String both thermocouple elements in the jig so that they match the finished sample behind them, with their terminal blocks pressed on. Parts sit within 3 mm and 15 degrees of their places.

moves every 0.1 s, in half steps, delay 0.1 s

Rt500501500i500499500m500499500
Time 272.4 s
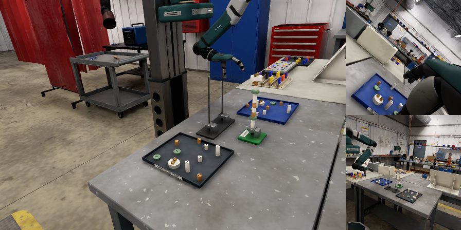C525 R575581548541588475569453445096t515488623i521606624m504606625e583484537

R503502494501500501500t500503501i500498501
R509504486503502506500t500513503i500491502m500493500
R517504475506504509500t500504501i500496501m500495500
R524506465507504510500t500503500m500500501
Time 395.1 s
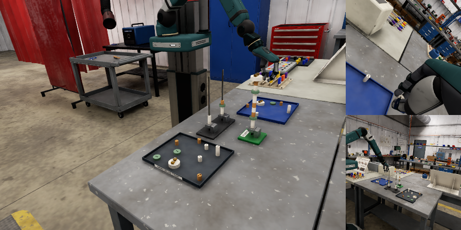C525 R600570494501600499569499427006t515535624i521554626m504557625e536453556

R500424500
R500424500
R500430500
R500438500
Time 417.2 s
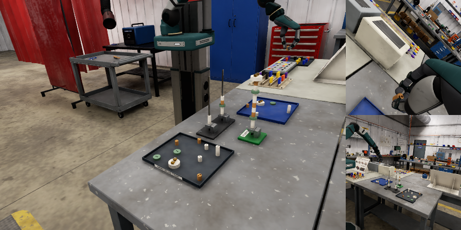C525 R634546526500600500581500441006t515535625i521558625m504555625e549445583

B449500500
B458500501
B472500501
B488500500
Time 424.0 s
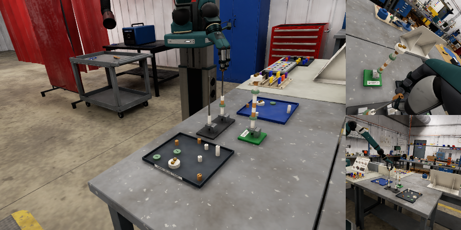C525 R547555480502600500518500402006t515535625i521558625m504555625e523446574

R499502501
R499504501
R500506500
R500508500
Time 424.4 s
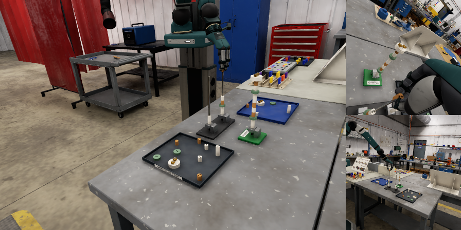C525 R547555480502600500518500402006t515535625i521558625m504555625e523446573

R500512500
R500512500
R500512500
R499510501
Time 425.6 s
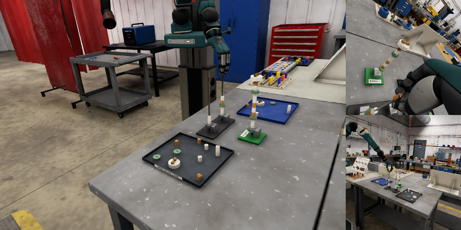C525 R547559480502600500518500402007t515535625i521559625m504555625e524448572

Rt500496500i500504500m500505500
Rt500490499i500510499m500510499
Rt500489500i500511500m500514500
Rt500493500i500507500m500510500
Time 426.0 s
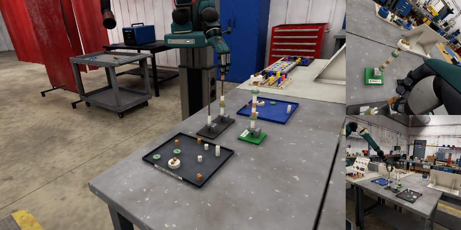C525 R547559480502600500518500402020t515528624i522566625m504562625e524448572

Ri500502500
hold
hold
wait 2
R499482501
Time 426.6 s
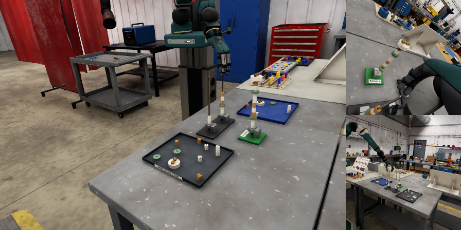C525 R547559480502600500518500402031t515524625i522570625m504570625e524448572

R500464503
R508446506500498500500
R524442510500494500500t500499500i500501500m500501500
R549460519501490501500
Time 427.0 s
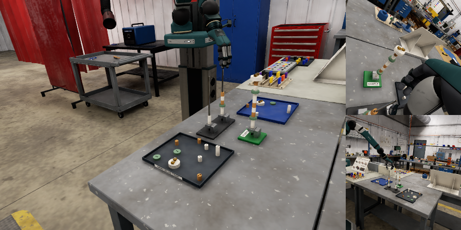C525 R549549481502600500520499402032t515523625i522570625m504570625e524443577

R570482529501486501500
R582494532500484500500
R585498532500484500500
R586500533500484500500
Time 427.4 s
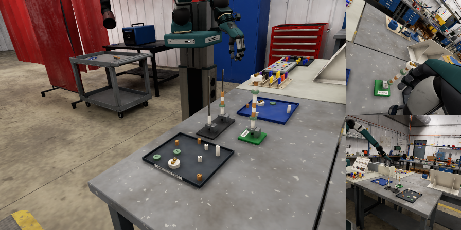C525 R566547487502600500531500405033t515523625i522571625m504571625e529441580

R586502533500484500500t500499500i500501500m500501500
R586502536500484500500
R585500538500482500500
R579498543500482500500
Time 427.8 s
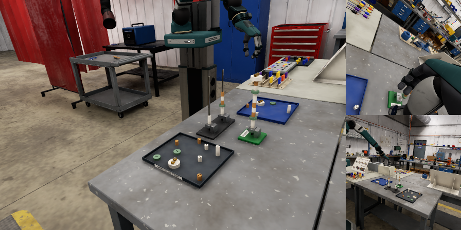C525 R583547495501600500543500410034t515522624i522572625m504572625e536441582

R576498549500484500500t500499500
R574498553500484500500
R573500554500484500500i500501500m500501500
R573500554500484500500
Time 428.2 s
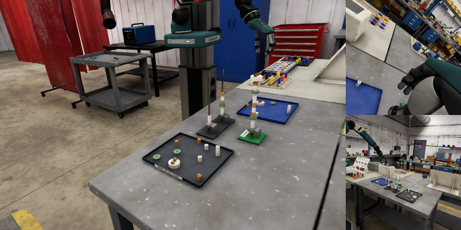C525 R599547505501600500554500416035t515522624i522572625m504572625e542441586

R572500556500484500500t500499500
R573502557500484500500
R572506556500484500500m500501500
R562528546500486500500
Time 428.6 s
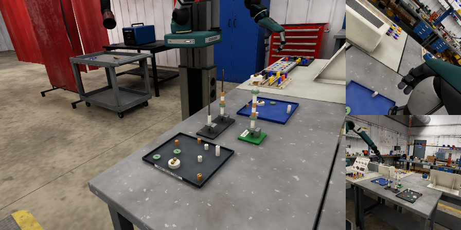C525 R614547517500600500564500423037t515521624i522573625m504573625e547441590

R545554534500490500500t501499500i499501500
R525574520500494500500
R510584507t500499500i500501500
R503588503
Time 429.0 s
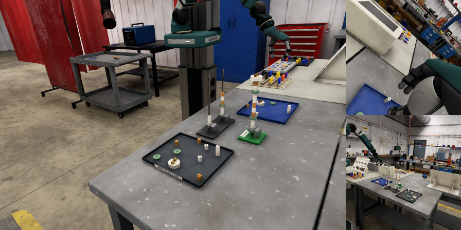C525 R620562521500600501568500426038t515520624i521574625m504574625e554449586

R501586501t500499500m500501500
R500586503
R499586501i500501500
R500588500
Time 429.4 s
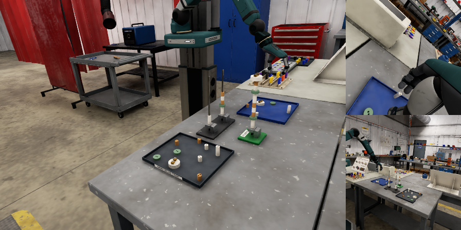C525 R620581521500600501568500426040t515519624i521574625m504575625e560460580

R500586500499498501500t500499500
R501578501
R500564500499500499500
R499546501
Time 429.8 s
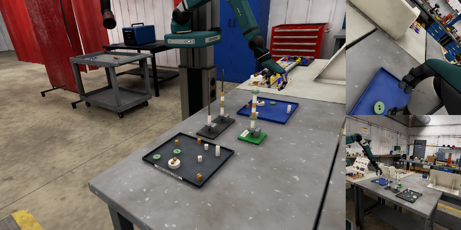C525 R621598521500600500568501427041t515519624i521575625m504575625e565472576

R497530500
R499516501
R500504500
hold
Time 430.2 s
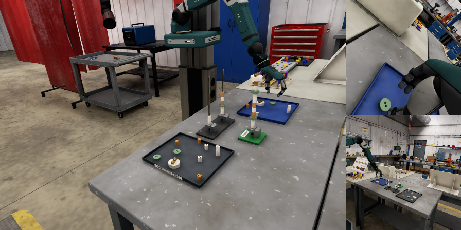C525 R621602521500600500568500427041t515519624i521575625m504575625e565476575

hold
R500504500
R500510500t500501500i500499500
R501518501
R501522501m500499500
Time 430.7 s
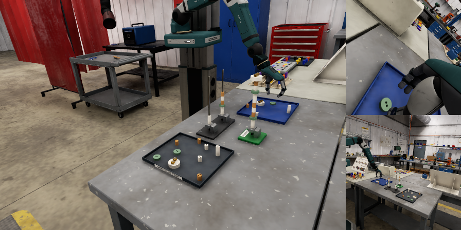C525 R621605521500600500568500427040t515519624i521574625m504575625e566478574

R501524501t500501500i500499500
R500526503
R499528501t500505499i500497499m500498499
R499528501t500501500i499500500m501500500
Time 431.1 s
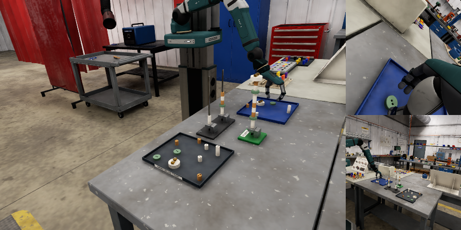C525 R621610522500600500568500427037t515521624i521573625m504573625e567482574

R500524500t500504500i500498500m500499500
R501520501t500505499i500497500m500498500
R500514500t500499500i500499500m500499500
R500510500i500501500
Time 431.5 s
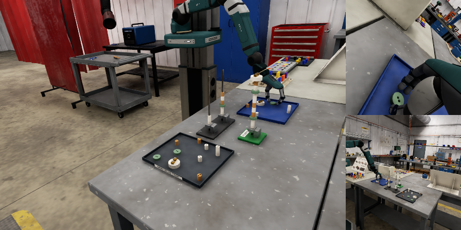C525 R621615522500600500568500427031t515525624i521570625m504572625e568486573

hold
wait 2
Rt500504500i500496500m500495500
hold
Rt500504500i500496500m500495500
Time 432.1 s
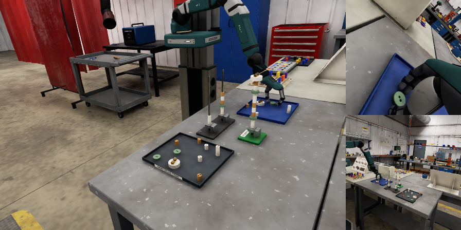C525 R621615522500600500568500427031t515523624i521570625m504569625e568487573

Rt500504500i500496500m500495500
Rt500504500i500496500m500495500
Rt500504500i500496500m500495500
Rt500499500i500496500m500501500
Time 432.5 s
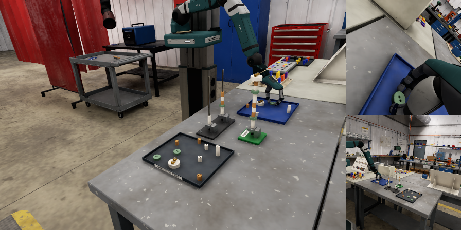C525 R621615522500600500568500427023t515526624i521565625m504564626e568487573

R500494500t500502500i500499500m500499500
R499480501t500507498i500498499m500498499
R500462500m500497499
R500446500t500506499m500497499
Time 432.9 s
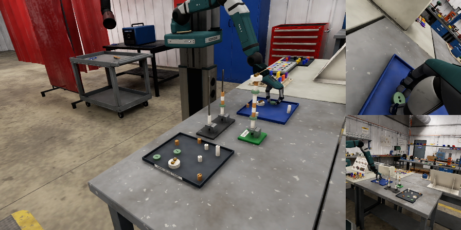C525 R621613522500600500568500427022t515527624i521564625m504564626e567483573

R500434500
R500428500
R499426501i500497500
R500426500
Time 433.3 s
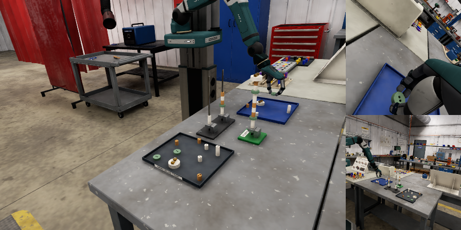C525 R621598522501600500568500427022t515527625i521565625m504564626e564471577

R500424500
R500424500t500506499
R499424501
R499424501
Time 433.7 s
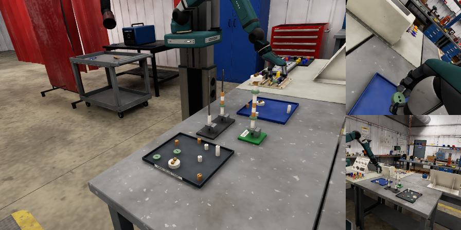C525 R621582522500600500568500427022t515527625i521564626m504564626e560459581

R500424500
R500424500
R500424500
R500424500
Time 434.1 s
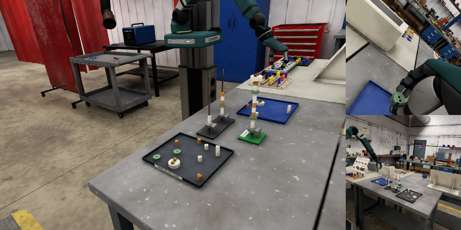C525 R621565522500600500568500427022t515527625i521564626m504564626e555449586

R500430500
R500440500
R500452500
R500466500
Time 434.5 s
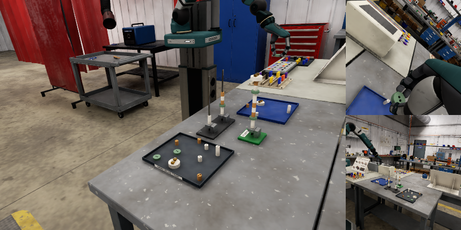C525 R621551522500600500568500427022t515527625i521564626m504564626e551443591

R500480500
hold
hold
hold
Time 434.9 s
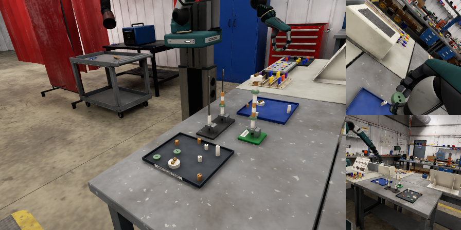C525 R621548522500600500568500427022t515527625i521564626m504564626e550442592

B502500500
Ri500496499 B507500500
B515500500
B524500500
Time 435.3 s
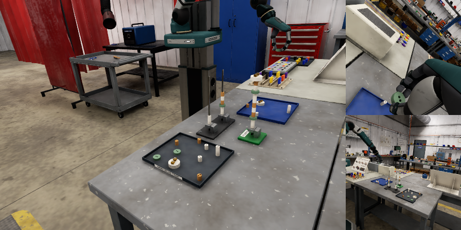C525 R620547520500600500568500427022t515527625i521564626m504564626e548442589

R499500499500498500500 B532500500
B540500500
R499500501500500500500 B546500500
B552500500
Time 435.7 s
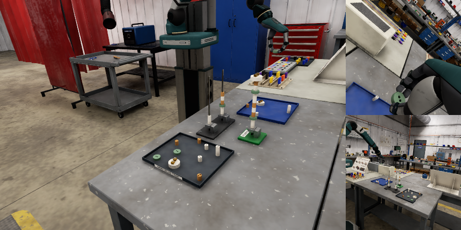C525 R611548509500600500569500427022t515527625i522564626m504564626e538442576

B557500500
R499498499 B562500500
B566500500
B569500500
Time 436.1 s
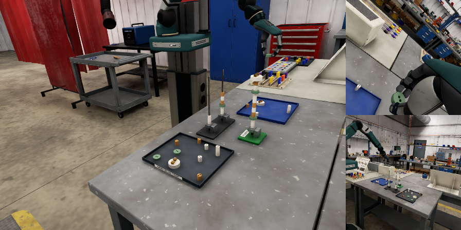C525 R595547488500600500569500427022t515527625i522564626m504564626e522442555

R500500500 B570500500
B571500501
B571500501
B570500500
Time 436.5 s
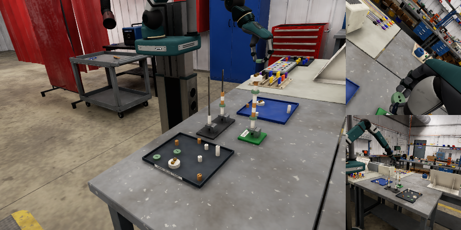C525 R577547464500600500569500427022t515527625i522564626m504564626e503442531

B568500500
B564500500
B560500500
B556500500
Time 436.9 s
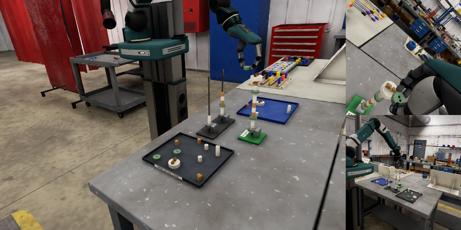C525 R559548441500600500569500427022t515527625i522564626m504564626e486442509

B550500500
B543500500
B536500500
B529500500
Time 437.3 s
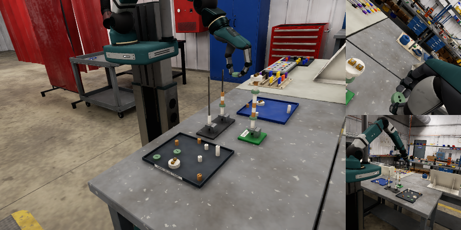C525 R546548425500600500569500427022t515527625i522564626m504564626e474442493

B521500500
B513500500
B506500501
B507500507
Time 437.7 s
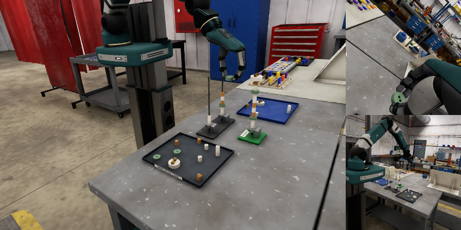C525 R541548418500600500569500427022t515527625i522564626m504564626e470442488

B516500517
B528501527
B539501537
R499500499 B549502545
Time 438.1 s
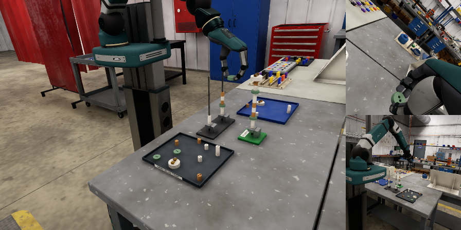C525 R543547418500600500573500432022t515527625i522564626m504564626e468442481

R501500501 B556503552
B561503557
B564504559
B566504561
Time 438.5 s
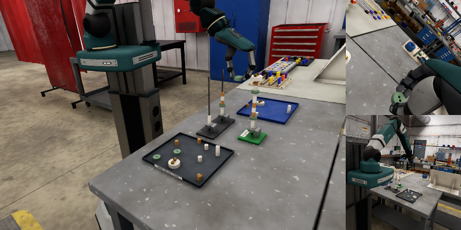C525 R549547415500600500583500444022t515527625i522564626m504564626e464442465

R501500501 B565504559
B562503556
B557503552
B549503546
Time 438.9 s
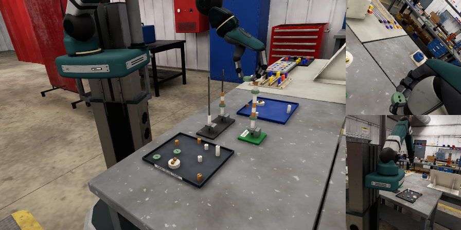C525 R555547413500600500592500460022t515527625i522564626m504564626e462442448

B540502538
B530501526
R500500500 B519501516
R499498499 B508501508
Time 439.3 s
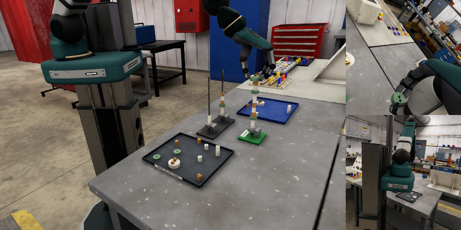C525 R558548413500600500595500470022t515527625i522564626m504564626e463442439

R499498501
hold
hold
hold
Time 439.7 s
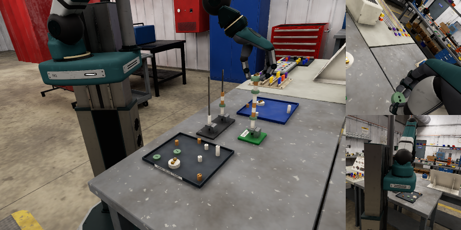C525 R558547413500600500596500470022t515527625i522564626m504564626e462442439

R491500514500498500500 B500500500
R481500530500496500500
R471500545500494500500
R463500556500492500500
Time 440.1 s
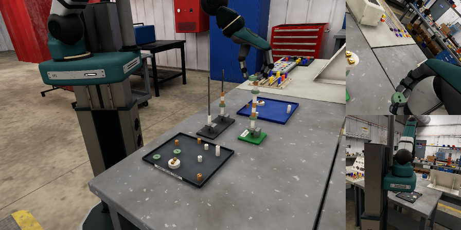C525 R556548417500600500596500472022t515527625i522564626m504564626e460439441

R460500565500490500500
R457502570500488500500
R457502573501488501500
R458502572501488501500
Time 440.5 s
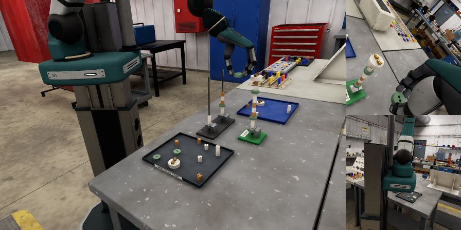C525 R547548431501600500598499480022t515527625i522564626m504564626e454434447

R458502572501486501500t501507498i499496498
R458502572501486501500
R457502573500486500500
R458502572500486500500
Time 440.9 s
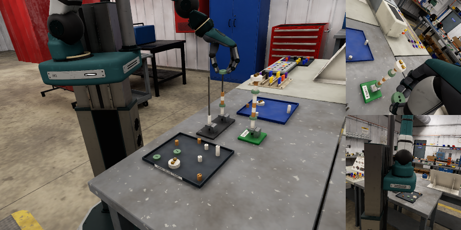C525 R538548445500600500599500490021t516527624i521564625m504564626e449430452

R463502565501486501500t500505499i500497499
R470506555501488501500
R481514535
R493520515i500497500
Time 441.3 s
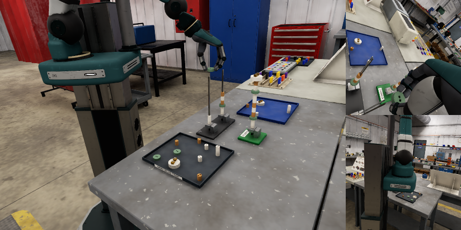C525 R531549458500600500600500499022t516527624i521564625m504564626e446429455

R497514506
hold
hold
hold
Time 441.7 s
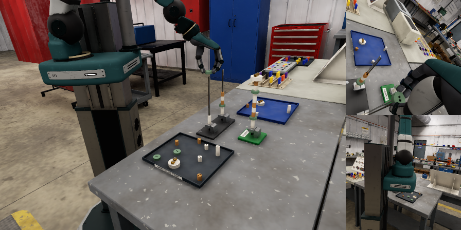C525 R530552459500600500600500499022t516527624i521564625m504564626e447429455

R501504499497496500500
R503508500496494501500
R501510501496494501500
R500508500497494500500
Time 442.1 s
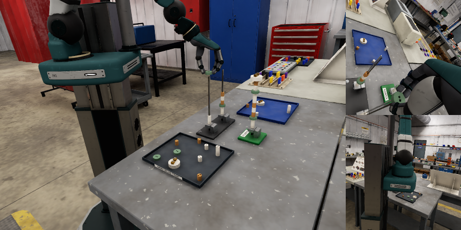C525 R530553459499600498600501502022t516527624i521564625m504564626e448430456

R500504500
R500502500
R500500500500500500500
hold
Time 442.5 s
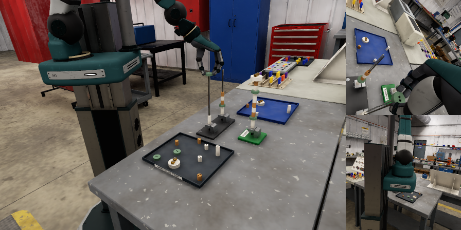C525 R530554459500600497600500504022t516527624i521564625m504564626e449430456

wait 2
R500502500
R499504501
hold
R499502499
R499504499
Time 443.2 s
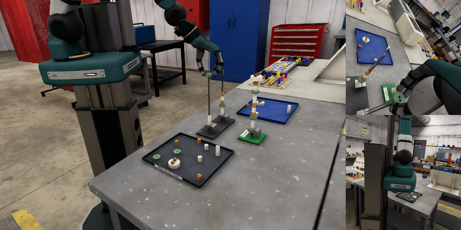C525 R530554459500600497600501504022t516527624i521564625m504564626e449431456

R500504500
R500504500t499505499
R500504500
hold
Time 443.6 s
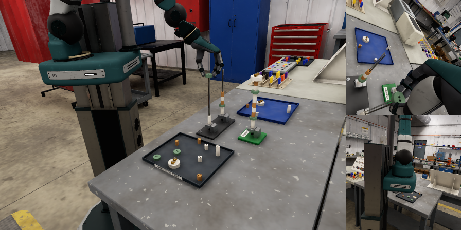C525 R530555459500600497600501504022t515527624i521564625m504564626e450431456

R500502500
hold
hold
hold
R500506500
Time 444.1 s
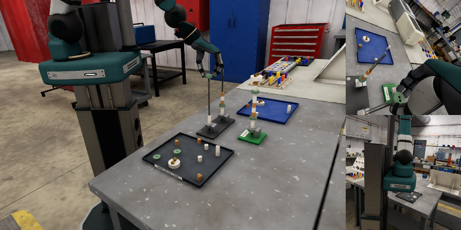C525 R530556459500600497600500504022t515527624i521564625m504564626e450431456

R500514500
R501516499
R501514499
R500508500
